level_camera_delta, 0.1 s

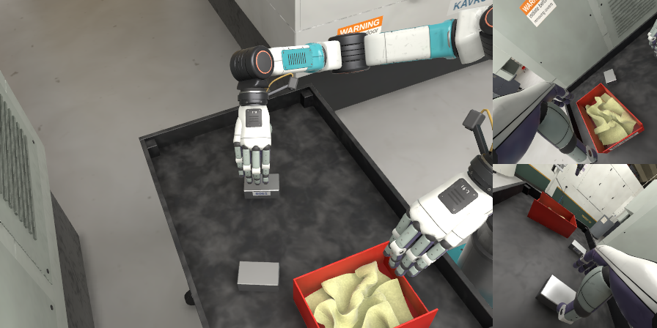R -23 771 685, 0 99 -14, -3 -14 -99, 72, tips 15 4 122, 21 90 122, 4 91 123, -13 92 119, -28 91 104. L 218 616 380, 0 100 0, 93 0 36, 93, tips 15 10 122, 21 -103 119, 4 -105 123, -13 -106 119, -28 -102 98. Camera 1698, -6 74 67, 100 8 0

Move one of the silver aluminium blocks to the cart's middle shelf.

R500508500500500500501t500500500i500500500m500500500l500500500 L500500500
